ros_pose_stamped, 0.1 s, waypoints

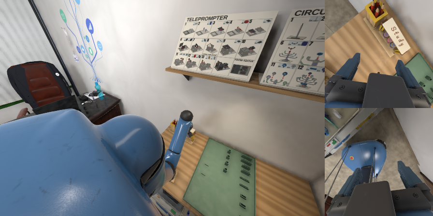R 227 -215 848, 0 0 -100, 0 -100 0, 94. L 508 511 991, 25 31 -92, 89 -44 10, 94. Base. Head 60 35. Camera 74 76 1610, 41 71 -57, 87 -50 0
right_pose: {position: {x: 0.2270, y: -0.2151, z: 0.8477}, orientation: {x: 1.000, y: 0.000, z: -0.001, w: 0.000}}
right_gripper: {position: 0.0940}
left_pose: {position: {x: 0.5078, y: 0.5107, z: 0.9914}, orientation: {x: -0.825, y: -0.527, z: -0.194, w: 0.066}}
left_gripper: {position: 0.0940}
base: {forward: 0.0000, left: 0.0000, turn_left: 0.000}
head: {pan: 1.049, tilt: 0.611}

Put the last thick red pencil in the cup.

right_pose: {position: {x: 0.2268, y: -0.2144, z: 0.8474}, orientation: {x: 1.000, y: 0.000, z: -0.001, w: 0.000}}
left_pose: {position: {x: 0.5069, y: 0.5068, z: 0.9917}, orientation: {x: -0.825, y: -0.527, z: -0.192, w: 0.066}}
head: {pan: 1.049, tilt: 0.619}
